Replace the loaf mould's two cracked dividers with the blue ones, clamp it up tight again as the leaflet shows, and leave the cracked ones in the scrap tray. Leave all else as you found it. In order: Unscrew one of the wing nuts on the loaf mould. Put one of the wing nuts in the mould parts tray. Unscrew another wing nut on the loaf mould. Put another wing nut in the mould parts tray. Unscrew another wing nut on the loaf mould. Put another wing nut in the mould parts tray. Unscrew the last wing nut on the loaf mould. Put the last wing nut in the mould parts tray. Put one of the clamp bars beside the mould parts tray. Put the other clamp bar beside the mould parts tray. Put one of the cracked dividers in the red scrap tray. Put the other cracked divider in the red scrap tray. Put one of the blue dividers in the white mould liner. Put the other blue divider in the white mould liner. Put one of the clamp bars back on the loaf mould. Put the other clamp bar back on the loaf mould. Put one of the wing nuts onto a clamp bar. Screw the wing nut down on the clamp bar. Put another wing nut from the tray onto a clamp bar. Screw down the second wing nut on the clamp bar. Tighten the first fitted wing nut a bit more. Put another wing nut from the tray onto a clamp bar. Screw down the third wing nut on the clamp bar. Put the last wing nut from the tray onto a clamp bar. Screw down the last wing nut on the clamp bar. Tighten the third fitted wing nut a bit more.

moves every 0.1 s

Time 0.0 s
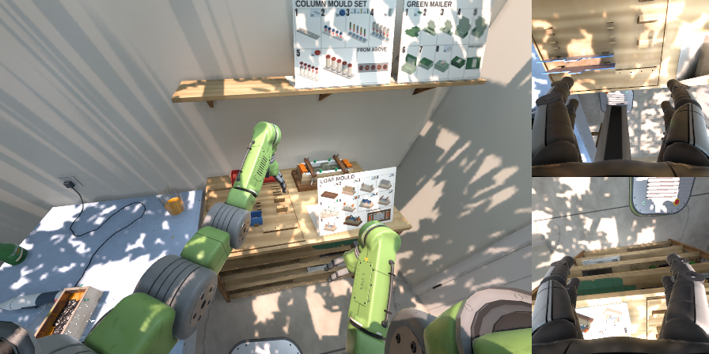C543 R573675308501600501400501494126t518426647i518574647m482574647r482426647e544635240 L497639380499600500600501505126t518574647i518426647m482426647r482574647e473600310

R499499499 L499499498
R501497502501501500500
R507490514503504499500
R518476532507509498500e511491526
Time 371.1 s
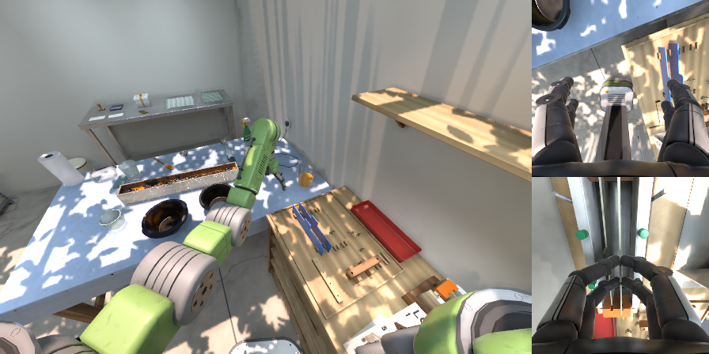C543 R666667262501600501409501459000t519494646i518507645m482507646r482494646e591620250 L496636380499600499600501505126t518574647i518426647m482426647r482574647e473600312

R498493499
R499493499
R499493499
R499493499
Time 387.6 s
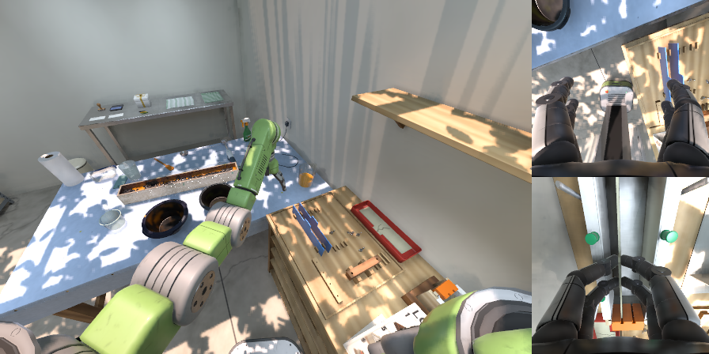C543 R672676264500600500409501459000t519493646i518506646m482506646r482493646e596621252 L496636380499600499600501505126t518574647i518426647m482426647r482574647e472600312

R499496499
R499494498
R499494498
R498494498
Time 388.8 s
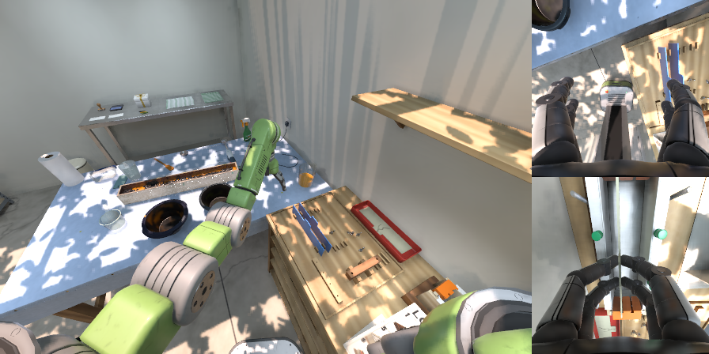C543 R672669264501600500409501459000t519493646i518506646m482506646r482493645e596618252 L496636380499600499600501505126t518574647i518426647m482426647r482574647e472600312

R499493499
R499493499
R499492499
R499492499
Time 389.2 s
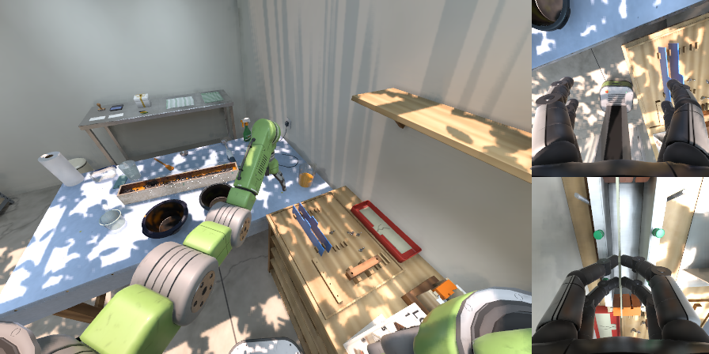C543 R672666264501600500409501459000t519493646i518506646m482506646r482493645e597617252 L496636380499600499600501505126t518574647i518426647m482426647r482574647e472600312

R499493499
R499493499
R499494499
hold
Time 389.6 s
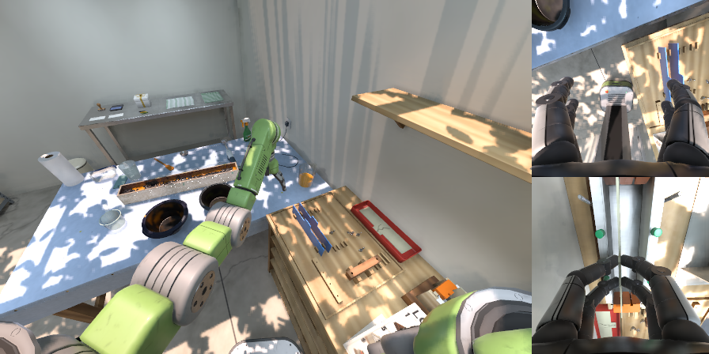C543 R673664264500600500409501459000t519493646i518506646m482506646r482493645e597616252 L496636380499600499600501505126t518574647i518426647m482426647r482574647e472600312

hold
hold
R498496499
R498493498
R499490498
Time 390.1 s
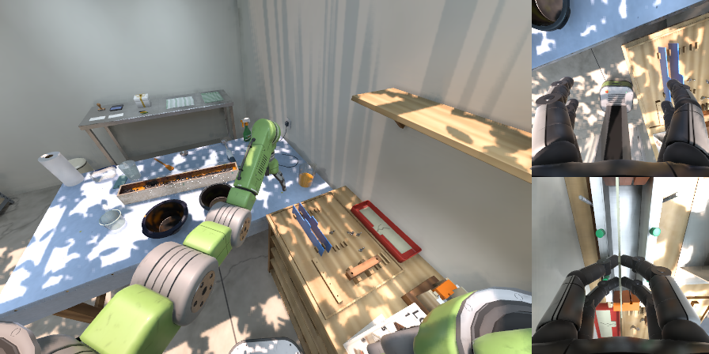C543 R672663264500600500409501459000t519493646i518506646m482506646r482493645e597615252 L496636380499600499600501505126t518574647i518426647m482426647r482574647e472600312

R499487499
R499485499
R498485499
R499485498
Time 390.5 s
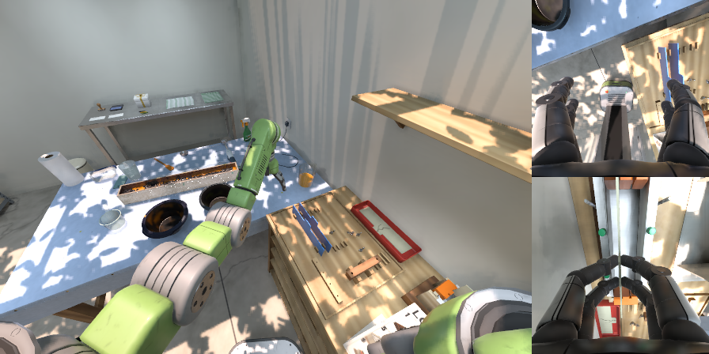C543 R672658264501600500409501459000t519493646i518506646m482506646r482493645e597612252 L496636380499600499600501505126t518574647i518426647m482426647r482574647e472600312

R499485499
R499487499
R498489499
R494491498502500497500
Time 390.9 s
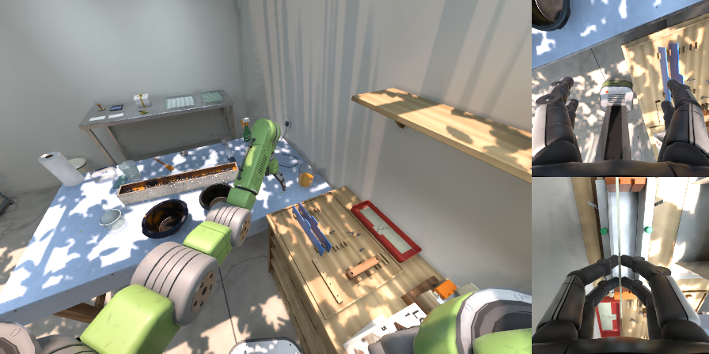C543 R672652264501600501409501459000t519493646i518506646m482506646r482493645e598609252 L496636380499600499600501505126t518574647i518426647m482426647r482574647e472600312

R489492496504500493500
R484492494505500488500
R481491497506500486500
R478492510506500486500
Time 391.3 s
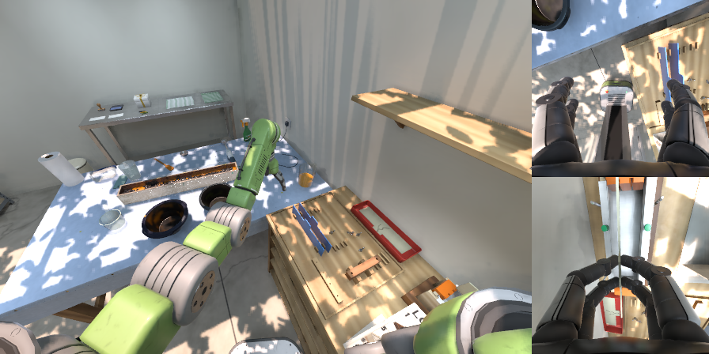C543 R666649264519598508411520460000t519493646i518506646m482506646r482493645e586617249 L496636380499600499600501505126t518574647i518426647m482426647r482574647e472600312

R477493525506500488500
R477496537505500489500
R478498544505500490500
R482499544504500492500
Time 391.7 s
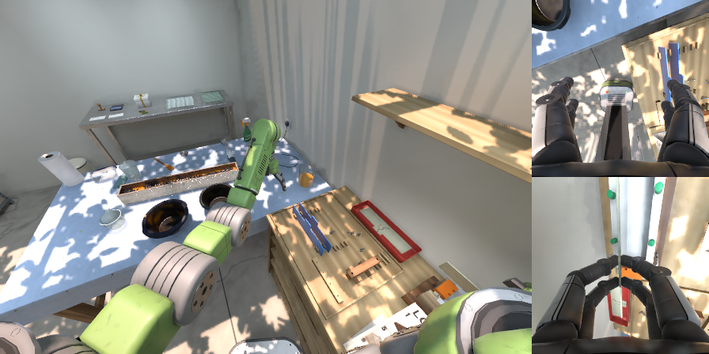C543 R658648280534593515415537462000t519493646i518506646m482506646r482493645e573626251 L496636380499600499600501505126t518574647i518426647m482426647r482574647e473600312

R486499541503500494500
R489500539503499495500
R491501539503499495500
R492501540503500495500
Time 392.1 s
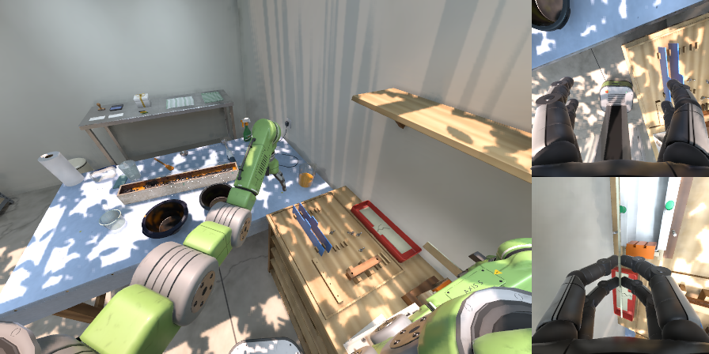C543 R654648297541589518418545463000t519493646i518506646m482506646r482493645e569630255 L496636380499600499600501505126t518574647i518426647m482426647r482574647e473600312

R492501541503500495500
R492501542503500495500
R493502541503500495500
R493502541503500494500
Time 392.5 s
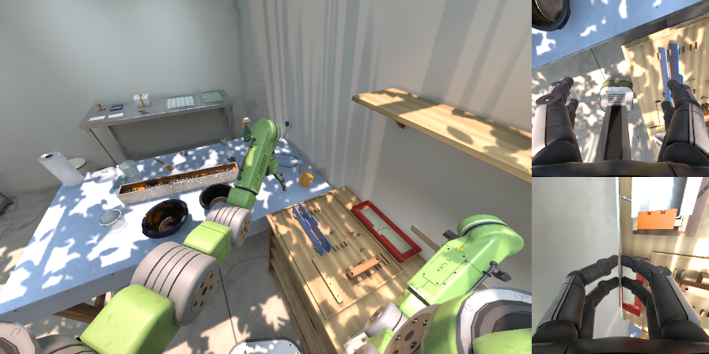C543 R652649315547586521422551465000t519493646i518506646m482506646r482493645e568632260 L496636380499600499600501505126t518574647i518426647m482426647r482574647e473600311

R493503540503499494500
R492504539503499495500
R492504539503500495500m500477487
R491506539502500495500
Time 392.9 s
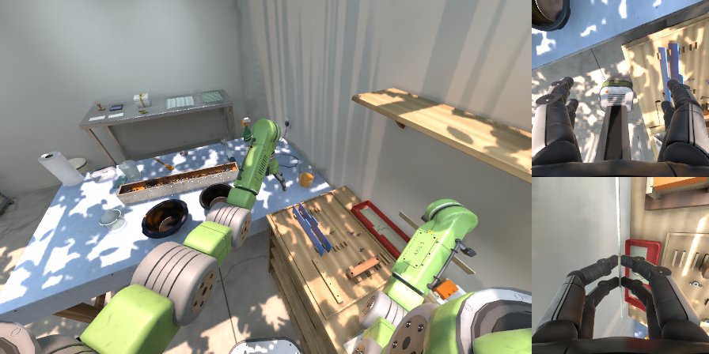C543 R649651333553581523426558467000t519493645i518506646m482506646r482493645e568633266 L496636380499600500600501505126t518574647i518426647m482426647r482574647e473600311

R489508539502500495500
R488512539503500496500
R488515539503499496500
R489518538502499496500
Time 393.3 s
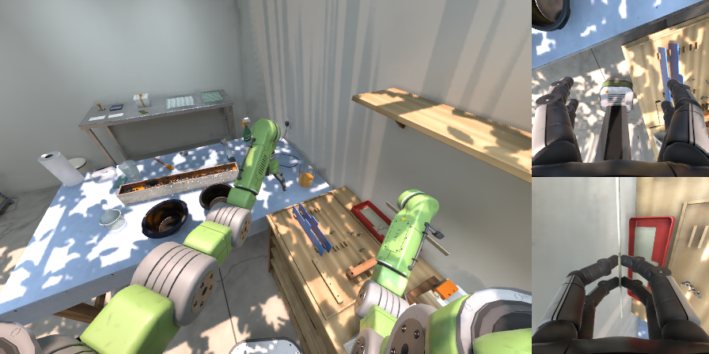C543 R645657350557578526429563468000t519493645i518506646m482506646r482493645e567634273 L497636380499600499600501505126t518574647i518426647m482426647r482574647e473600311

R490519536502500495500
R491522532502500495500
R492525528502499496500
R494528523502499496500
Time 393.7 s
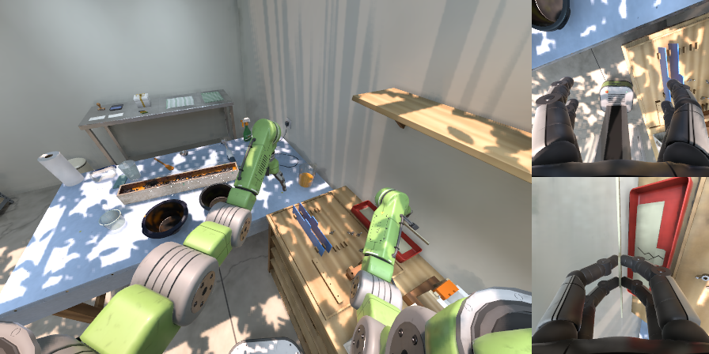C543 R642667363562574527433568470000t519493645i518506646m482506646r482493645e566634279 L497636380499600500600501505126t518574647i518426647m482426647r482574647e473600311

R497532518503500496500
R500537512502500497500
R501539507501500498500
R501533503
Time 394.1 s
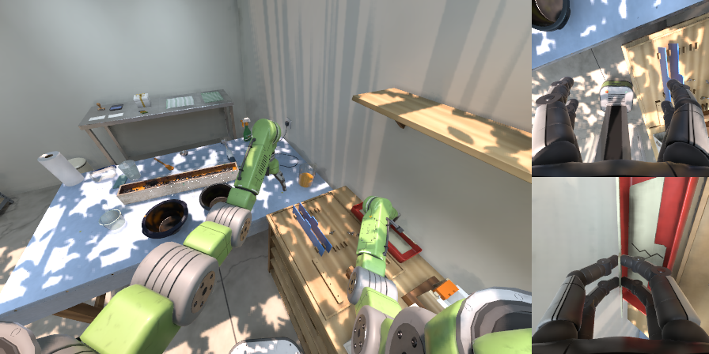C543 R642682369565571528435570471000t519493645i518506646m482506646r482493645e565635282 L497636380499600500600501505126t518574647i518426647m482426647r482574647e473600311

R501524500501499499500
R501515498
R500509498
R499504499
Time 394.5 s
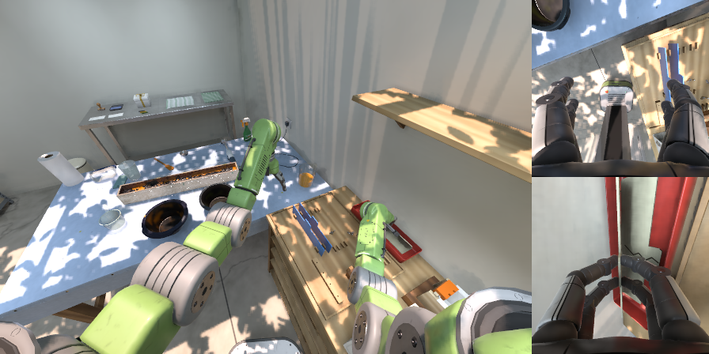C543 R642689370565570529436571471000t519493645i518506646m482506646r482493645e566636283 L497636380499600499600501505126t518574647i518426647m482426647r482574647e473600311

R499504498
R499504498
R499503498
hold
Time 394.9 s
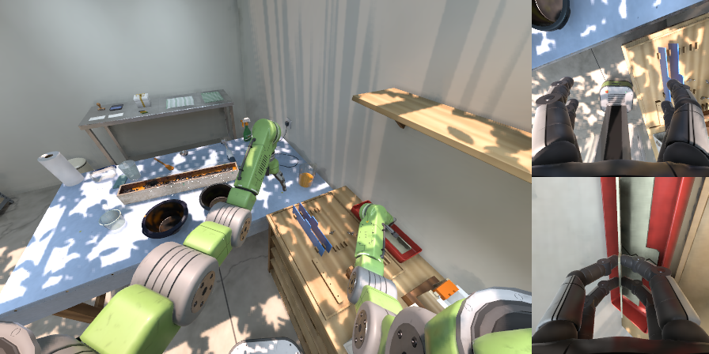C543 R642691369565570529436571471000t519493645i518506646m482506646r482493645e566636283 L497636380499600499600501505126t518574647i518426647m482426647r482574647e473600311

R499499499
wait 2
Rt500508496i500487494m500488494r500513494
Rt500501500i500499500m500499500r500501500
Rt500499500i500501500m500501500r500499500
Rt500499500i500501500m500501500r500499500
Rt500498499i500502499m500501499r500498499
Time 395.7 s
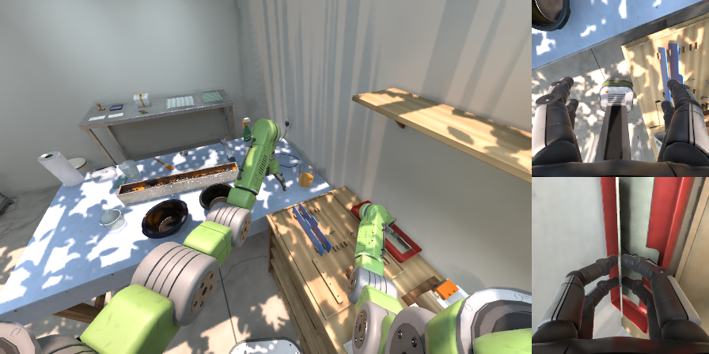C543 R642691369565570529436571471002t519490646i518508647m482508646r482491646e566636283 L497636380499600499600501505126t518574647i518426647m482426647r482574647e473600311

Rt500498499i500502499m500502499r500498499
Rt500495500i500507500m500506500r500495500
hold
Rt500497501
Ri500502500r500498501
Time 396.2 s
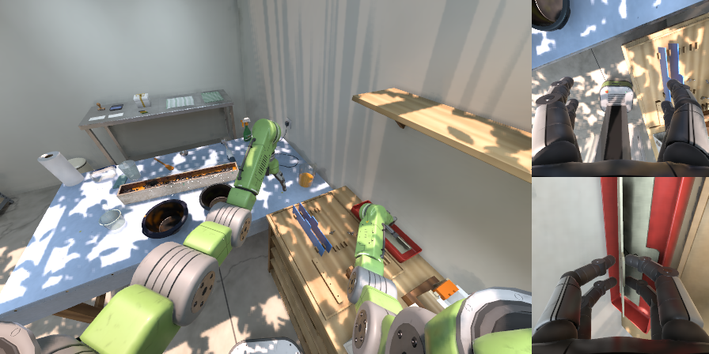C543 R642691369565570529436571471013t519486646i518515647m482514646r482486646e566636283 L497636380499600499600501505126t518574647i518426647m482426647r482574647e473600311

R498498498m500501500
R497496498
R496495498
R495494497
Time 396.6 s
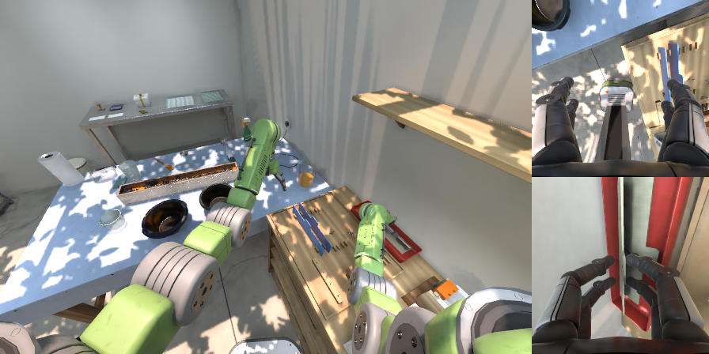C543 R642690369565570529436571471014t519485646i518515646m482515646r482485647e565636282 L497636380499600499600501505126t518574647i518426647m482426647r482574647e473600311

R493493496
R493492496
R493492496
R492490496
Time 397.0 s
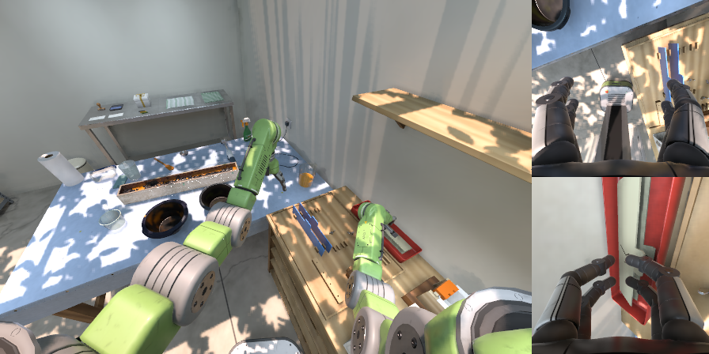C543 R639687368565570529436571471014t519485646i518515646m482515646r482485647e564637280 L497636380499600499600501505126t518574647i518426647m482426647r482574647e473600311

R490487495
R489482494499500502500
R483478493498500505500
R474474493497500508500
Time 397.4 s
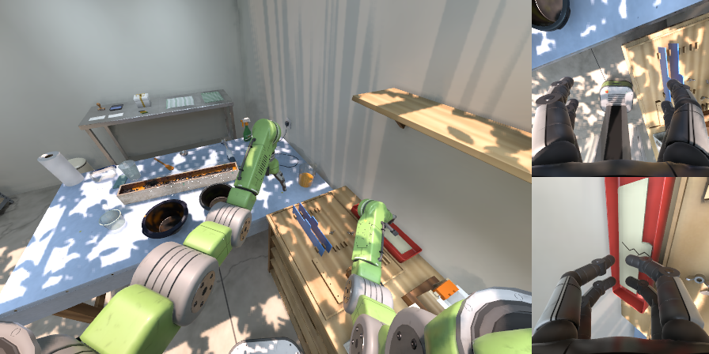C543 R634681366562573529434569470014t519486646i518515646m482515646r482485647e562638278 L497636380499600499600501505126t518574647i518426647m482426647r482574647e473600311

R466475495495501510500
R459477499494501511500
R455482503494500512500
R453487505494500513500
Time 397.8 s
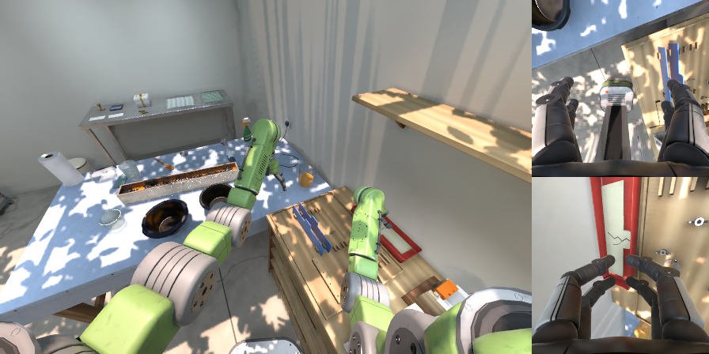C543 R618672366551583523424556466014t519486646i518515646m482515646r482485647e559635280 L497636380499600499600501505126t518574647i518426647m482426647r482574647e473600311

R453492506494500513500
R453496506494500513500
R453499506494500513500
R453499507495500513500
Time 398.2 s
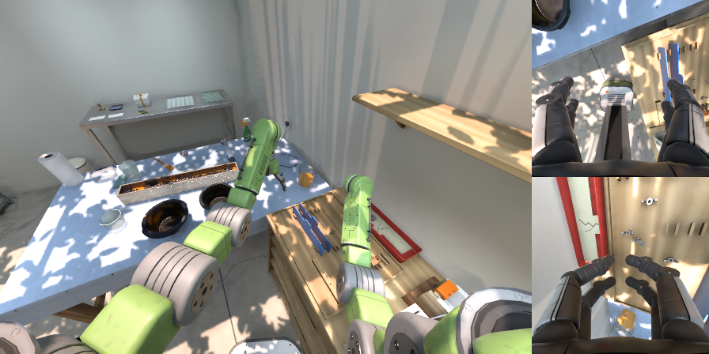C543 R599671368536592516416539462014t519486646i518515646m482515646r482485647e557631285 L497636380499600499600501505126t518574647i518426647m482426647r482574647e473600311

R453499507495500513500
R453499507495500512500
R453500505494500512500
R454500503495500512500
